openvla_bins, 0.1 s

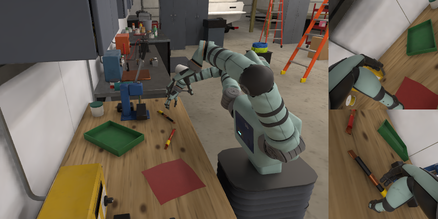R 51 -19 1578, -5 87 49, -81 26 -53, 46, tips 13 10 105, 18 68 105, 3 69 105. L 67 -67 957, 2 90 43, 99 -7 10, 81, tips 13 10 103, 18 -89 104, 3 -90 105. Camera 727, -3 -90 -43

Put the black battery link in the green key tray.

119 132 122 129 131 131 145 128 128 128 128 128 128 128 128 128 128 128 128 128 128 128 255 128 128 128 128 128 128 128 128 128
